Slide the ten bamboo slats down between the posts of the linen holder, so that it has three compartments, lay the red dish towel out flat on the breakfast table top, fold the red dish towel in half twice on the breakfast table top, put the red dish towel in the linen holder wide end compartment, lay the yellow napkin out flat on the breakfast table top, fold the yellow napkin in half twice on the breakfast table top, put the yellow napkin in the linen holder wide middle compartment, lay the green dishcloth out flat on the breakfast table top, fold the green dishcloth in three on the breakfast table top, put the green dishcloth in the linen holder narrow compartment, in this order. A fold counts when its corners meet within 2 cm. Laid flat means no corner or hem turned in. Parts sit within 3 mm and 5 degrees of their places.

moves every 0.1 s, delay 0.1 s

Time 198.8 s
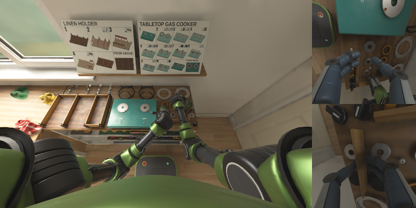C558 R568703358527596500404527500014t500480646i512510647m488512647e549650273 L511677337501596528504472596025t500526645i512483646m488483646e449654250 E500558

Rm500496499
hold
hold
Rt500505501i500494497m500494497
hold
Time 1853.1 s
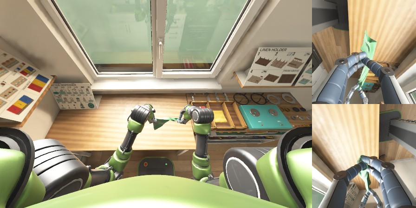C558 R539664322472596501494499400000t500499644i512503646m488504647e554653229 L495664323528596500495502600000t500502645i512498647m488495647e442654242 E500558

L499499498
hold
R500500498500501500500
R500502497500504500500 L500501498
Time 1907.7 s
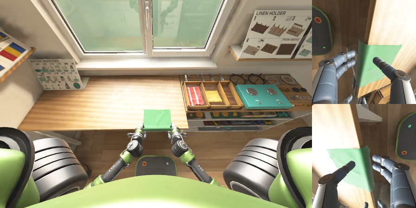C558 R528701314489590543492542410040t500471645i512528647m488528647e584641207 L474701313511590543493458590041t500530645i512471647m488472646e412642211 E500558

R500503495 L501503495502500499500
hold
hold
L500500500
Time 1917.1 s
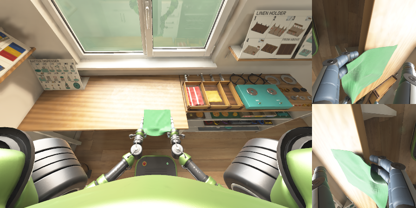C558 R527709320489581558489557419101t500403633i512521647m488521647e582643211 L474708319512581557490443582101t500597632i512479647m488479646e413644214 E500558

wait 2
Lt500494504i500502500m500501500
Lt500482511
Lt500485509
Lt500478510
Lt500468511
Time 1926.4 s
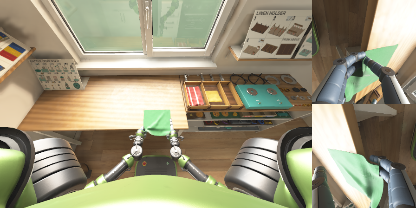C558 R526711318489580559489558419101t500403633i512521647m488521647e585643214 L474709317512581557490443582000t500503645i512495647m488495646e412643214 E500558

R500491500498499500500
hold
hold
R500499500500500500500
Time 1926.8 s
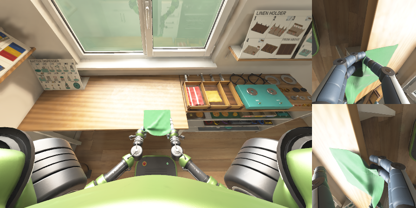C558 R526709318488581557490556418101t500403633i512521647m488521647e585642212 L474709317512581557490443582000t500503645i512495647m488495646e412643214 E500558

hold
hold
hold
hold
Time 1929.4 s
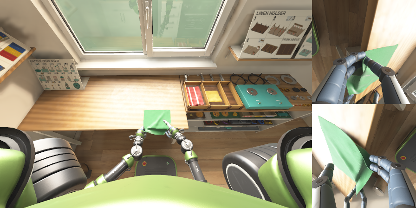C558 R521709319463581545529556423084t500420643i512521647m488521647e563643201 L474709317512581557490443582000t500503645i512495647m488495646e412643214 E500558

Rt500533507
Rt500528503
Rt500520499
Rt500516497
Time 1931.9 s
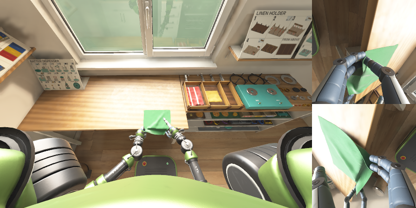C558 R521709319463581545529556423101t500403632i512521647m488521647e563643201 L474709317512581557490443582000t500503645i512495647m488495646e412643214 E500558

R504500499500509500500 L499500496
R505499498500512500500 L499500495
R506502496499513499500 L498500494
R506502496499513499500 L499500495501500500500
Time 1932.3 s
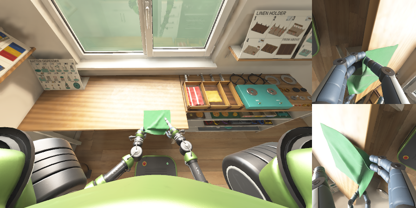C558 R522708319467581549521557420101t500403632i512521647m488521647e566642201 L474709316512581557490443582000t500503645i512495647m488495646e411643214 E500558

R505501497500513500500 L498500496
R505499499501514500500 L498500496
R505498499502515500500 L498500496
R506498498501517500500 L498500495
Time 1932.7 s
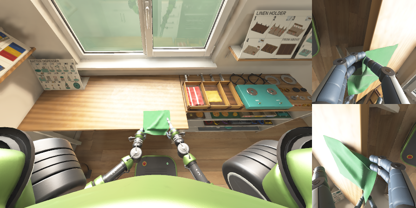C558 R524709318474581552510556418101t500403632i512521647m488521647e574641202 L473709315512580558490443581000t500503645i512495647m488495646e409642214 E500558

R507499497500518500500 L498500495501499500500
R508500497500519500500 L498501495
R508502496500515500500 L498501495
R507503494501510499500 L498501496501500500500
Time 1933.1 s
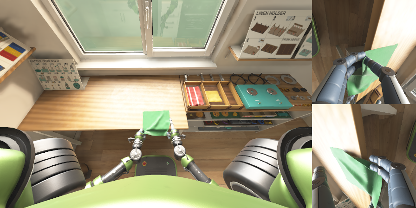C558 R527709318484581557494557418101t500403632i512521647m488521647e582641207 L473709313512580559489442581000t500503645i512495647m488495646e407642215 E500558

R507506492502505499500 L499501495502500500500
R506510489 L499501495
R505514488503501500500 L499501495503500500500
R502517487503500500500 L499502495
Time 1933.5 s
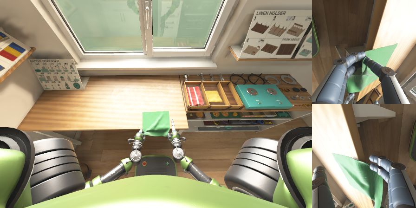C558 R529711315489580559489558419101t500403632i512521647m488521647e587641211 L472709312512579560489441580000t500503645i512495647m488495646e405641216 E500558

R498522487504500500500 L499502496503499500500
R494525488506501500500 L499502496503499500500
R491527491507501500500 L499502497503499500500
R490527494507501500500
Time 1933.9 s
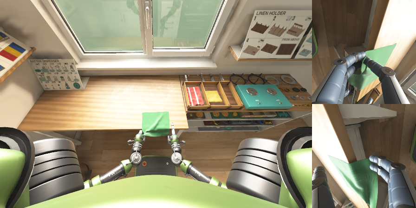C558 R528717311489577563488562422101t500403632i512521647m488521647e591641216 L472710311512577563489438578000t500503645i512495647m488495646e403641218 E500558

R489523497506501500500 L499501499502500500500
R488519499505501500500
R488513500
R489509501502500499500
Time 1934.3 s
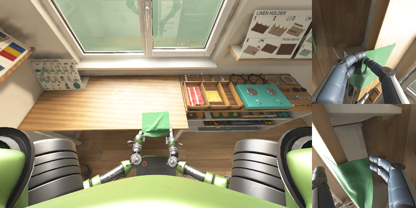C558 R525725310489572568487567427101t500403632i512521647m488521647e590645226 L472710310512576564489437577000t500503645i512495647m488495646e402641219 E500558

R492505501
hold
hold
hold
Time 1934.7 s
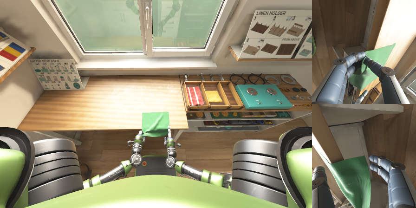C558 R523726311490571569488568428101t500403632i512521647m488521647e588647230 L472710310512576564489437576000t500503645i512495647m488495646e402641219 E500558

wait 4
R500495499499500500500
R501489498498500500500
R500481497495500501500
R499476497493499501500
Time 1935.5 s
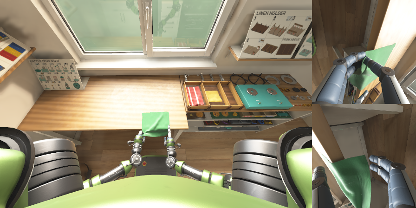C558 R522725310490572569488568427101t500403632i512521647m488521647e589646230 L472710310512576564489437576000t500503645i512495647m488495646e402641219 E500558

R499471497492499500500
R499469498492498500500
R501467498491498500500
R501467499490498501500
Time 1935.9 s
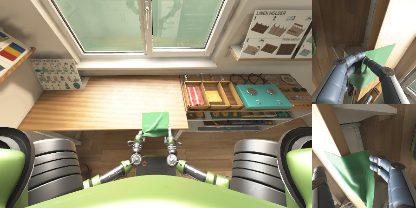C558 R522717309489577562489561422101t500403632i512521647m488521647e593644225 L472710310512576564489437576000t500503645i512495647m488495646e402641219 E500558

R500464501489498501500
R498463503488498500500
R495464506488498500500
R492468509488498500500
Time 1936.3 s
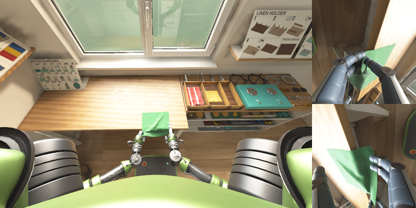C558 R522707309488584553490552415101t500403632i512521647m488521647e594641218 L472710310512576564489437576000t500503645i512495647m488495646e402641219 E500558

R489477514488498500500
R486485521488498498500
R482492532488498497500
R478495544488498496500
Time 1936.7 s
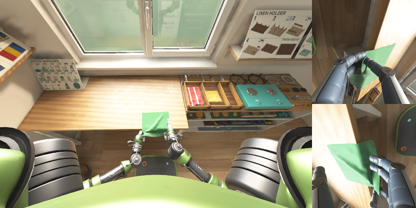C558 R519699313487591540492540409101t500403632i512521647m488521647e586643215 L472710310512576564489436576000t500503645i512495647m488495646e402641219 E500558

R475496553488498495500
R473497559488498495500
R474499558490499495500
R476502555491499496500
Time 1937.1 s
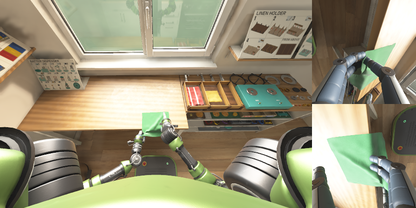C558 R512698327491596528495528404101t500403632i512521647m488521647e569651227 L472710310511576564489437576000t500503645i512495647m488495646e402641219 E500558

R478507553493499496500
R480510551494500497500
R483514545495500497500
R486516537495500497500
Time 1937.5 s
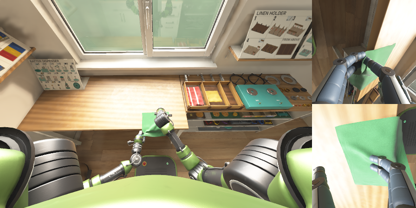C558 R505700344495598519497519402101t500403632i512521647m488521647e555654245 L472710310512576564489437576000t500503645i512495647m488495646e402641219 E500558

R491517523
R495516512498500499500
R499515504
R500514501500500500500
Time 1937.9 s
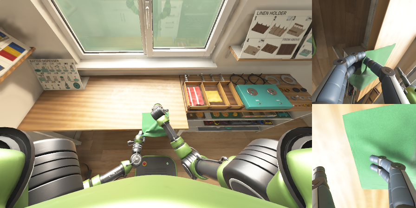C558 R501705353498599514498514401101t500403632i512521647m488521647e548654255 L472710310512576564489437577000t500503645i512495647m488495646e403641219 E500558

R501512499 L501499499
R501510498
R501506499
R501503500
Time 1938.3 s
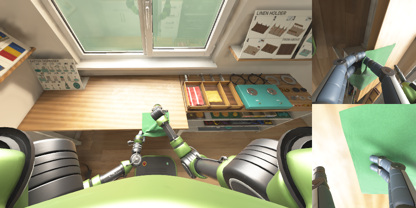C558 R501709354498599514498514401101t500403632i512521647m488521647e548654256 L472710310512576564489437577000t500503645i512495647m488495646e403641219 E500558

R501502502 L501500501499500500500
R501502504 L501500503
R501502507 L501499506498500500500
R501502509 L502498508497500500500
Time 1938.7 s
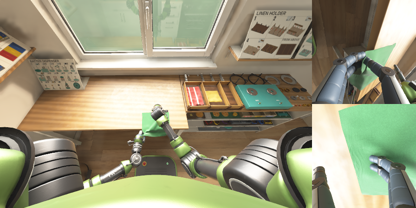C558 R501710355498599514498514401101t500403632i512521646m488521646e547654257 L472710311512576564489437577000t500503645i512495647m488495646e403641219 E500558

R502502511 L502498510
R502502511 L502497511497501500500
R503502511 L502497511
R502502510 L502497510497501500500
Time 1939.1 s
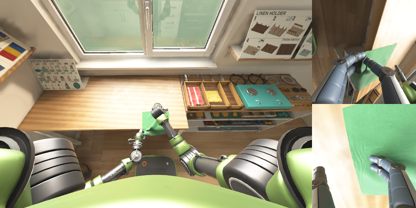C558 R501710358498599514498514401101t500403632i512520646m488521646e546653259 L472710313512578562489439578000t500503645i512495647m488495646e407642216 E500558

R502502508 L502498509
R502502505 L502498507498500500500
R502502503
R502501501
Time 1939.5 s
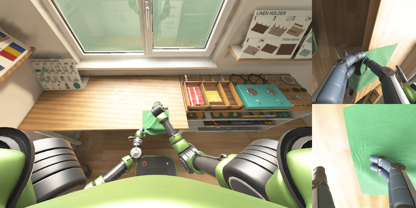C558 R501710361498599514498514401101t500403632i512520646m488521646e545653261 L473709317512579560489441580000t500503645i512495647m488495646e411643214 E500558

R502496500501500500500
R502489499
R502482499502500500500
R502478497503500500500
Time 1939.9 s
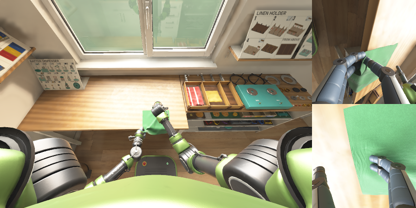C558 R502709361498599514498514401101t500403632i512521646m488521646e545653261 L473709317512580559489442581000t500503645i512495647m488495646e411643213 E500558

R504479491504500501500
R508482482504500501500
R515485471504500502500
R521486461505500502500
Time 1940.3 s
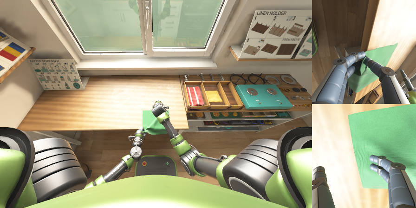C558 R503703359498598517497517402101t500403632i512521647m488521647e547654257 L473709317512580559489442581000t500503645i512495647m488495646e411643213 E500558

R524488453505500502500
R524490449505500502500
R523494447505501503500
R522497445506501503500
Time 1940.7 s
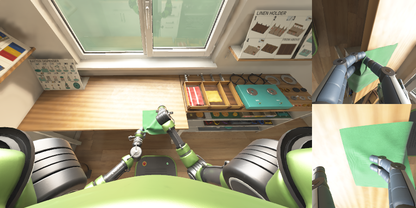C558 R509699346495597523497523403101t500403632i512521647m488521647e556654243 L473709317512580559489442581000t500503645i512495647m488495646e411643213 E500558

R522501442508501504500
R522503438510501504500
R522506437512501505500
R521509440512501505500
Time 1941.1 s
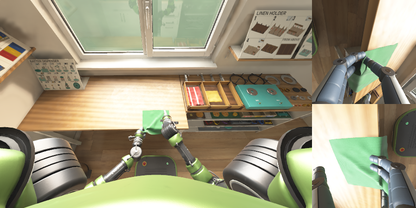C558 R516698329492595531495530405101t500403632i512521647m488521647e569651224 L473709317512580559489442581000t500503645i512495647m488495646e411643213 E500558

R516512452512501505500
R511515466512501504500
R505519481512501503500
R502523490511501501500
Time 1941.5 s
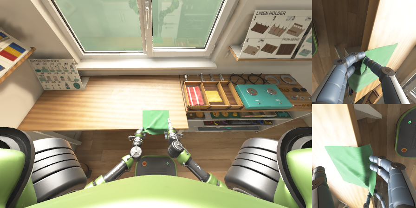C558 R521702313488589543492542410101t500403632i512521647m488521647e587642214 L473709317512580559489442581000t500503645i512495647m488495646e411643214 E500558

R500527495510501500500
R500529497510502500500
R499530498509502500500
R500529499509501500500
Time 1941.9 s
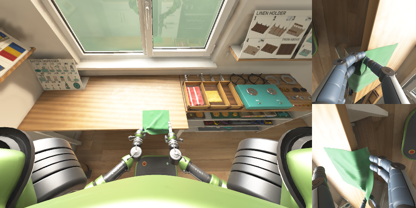C558 R522709310488584553490552415101t500403632i512521647m488521647e592642218 L473709317512580559489442581000t500503645i512495647m488495646e411643214 E500558

R499527500508501500500
R499525500507501500500
R499524500507501500500
R499523501506501500500
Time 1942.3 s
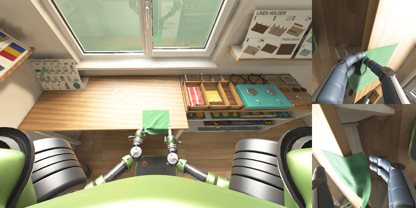C558 R522718310489578561489560421101t500403632i512521647m488521647e592644224 L473709317512580559489442581000t500503645i512495647m488495646e411643214 E500558

R499520501505501500500
R500516501504501500500
R500510501
hold
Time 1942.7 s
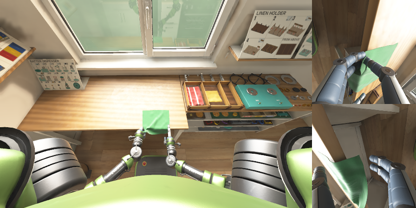C558 R522725311489574566488565425101t500403632i512521647m488521647e589646228 L473709317512580559489442581000t500503645i512495647m488495646e411643214 E500558

hold
hold
hold
R498501502501500500500
R496503504
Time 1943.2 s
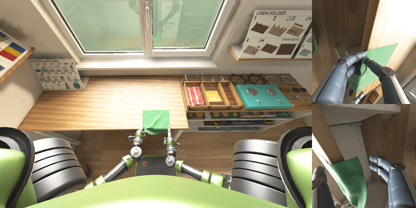C558 R522726311490574567488566426101t500403632i512521647m488521647e588646229 L473709317512580559489442581000t500503645i512495647m488495646e411643214 E500558

R494505508502500500500
R493506511503500500500
R494505512
R496503514
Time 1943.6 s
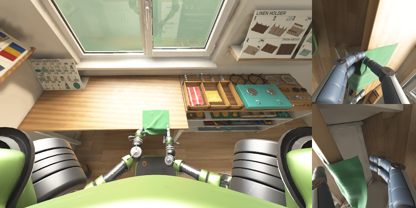C558 R520727313490572568488567427101t500403632i512521647m488521647e585648229 L473709317512580559489442581000t500503645i512495647m488495646e411643214 E500558

R498502516
R498502518501500500500
R498501520
R499500520
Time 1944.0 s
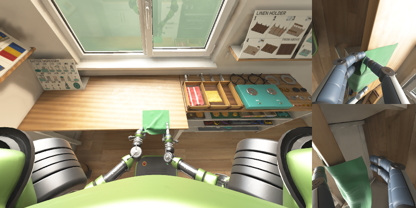C558 R519728319490571569487568428101t500403632i512521647m488521647e580649229 L473709317512580559489442581000t500503645i512495647m488495646e411643214 E500558

R500499520
R500498518
R500496513
R501495508499500500500
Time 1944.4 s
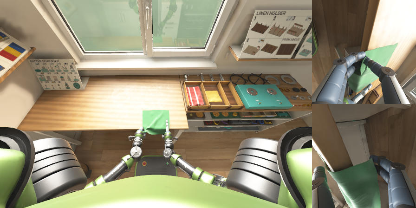C558 R519728325490571570488568428101t500403632i512521647m488521647e576650228 L473709317512580559489442581000t500503645i512495647m488495646e411643214 E500558

R501493504
R501492501498500500500
R501491498498500500500
R502491494497500500500
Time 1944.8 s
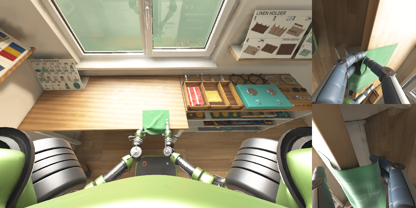C558 R519726326490572569488567427101t500403632i512521647m488521647e575650226 L473709317512580559489442581000t500503645i512495647m488495646e411643214 E500558

R503491490497499500500
R503491488497499500500
R504490487497499500500
R504489488497500500500
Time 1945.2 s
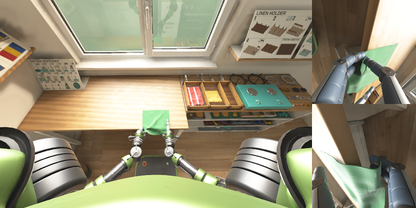C558 R520723323489574566488565425101t500403632i512521647m488521647e578649224 L473709317512580559489442581000t500503645i512495647m488495646e411643214 E500558

R504488490497500500500
R504487492497500500500
R504485494497499500500
R504485494497499500500
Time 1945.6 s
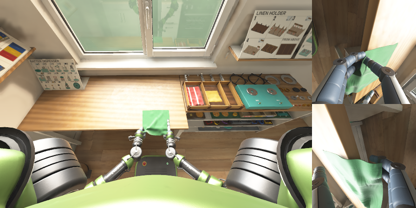C558 R521720320489577563488562423101t500403632i512521647m488521647e582647222 L473709317512580559489442581000t500503645i512495647m488495646e411643214 E500558

R504485495497499500500
R504486496497499500500
R504486497497500500500
R503486498497500500500
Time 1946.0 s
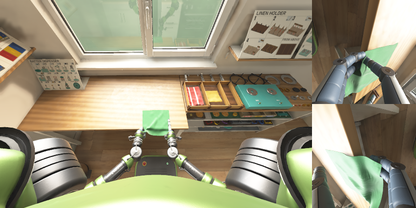C558 R522715319489579561489560420101t500403632i512521647m488521647e584645219 L473709317512580559489442581000t500503645i512495647m488495646e411643214 E500558

R503486500
R503486500498500500500
R503488500
R501490500498500500500
